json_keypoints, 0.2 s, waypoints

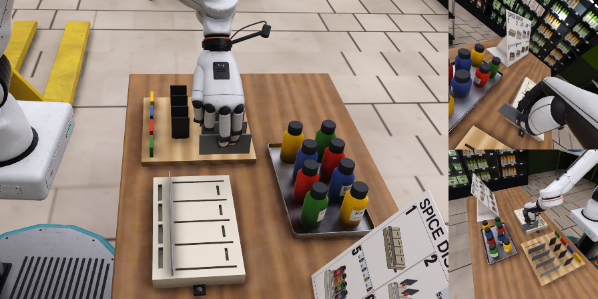R 585 -8 972, 0 1 -100, 10 -99 -1, 0, tips 22 57 177, 34 77 178, 10 76 178, -14 60 80, -31 59 72. Base. Camera 534 -839 1644, 5 76 -65, 100 -1 6
{"arm": {"points": [585.4, -8.5, 1092.0, 584.2, 2.3, 972.0, 586.2, -17.6, 971.9], "thumb": [21.8, 57.3, 176.5], "index": [33.6, 76.8, 177.6], "middle": [10.0, 76.3, 178.0], "ring": [-14.1, 60.1, 79.7], "little": [-31.1, 59.3, 71.9]}, "base": [0.0, 0.0, 0.000]}

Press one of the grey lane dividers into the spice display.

{"arm": {"points": [575.1, -93.5, 1091.2, 573.8, -84.1, 971.2, 576.0, -104.0, 971.3], "thumb": [24.6, 85.2, 165.5], "index": [30.9, 64.8, 172.6], "middle": [7.0, 60.3, 170.0], "ring": [-14.3, 60.4, 79.5], "little": [-30.5, 59.3, 71.7]}, "base": [-0.3, -0.1, 0.000]}
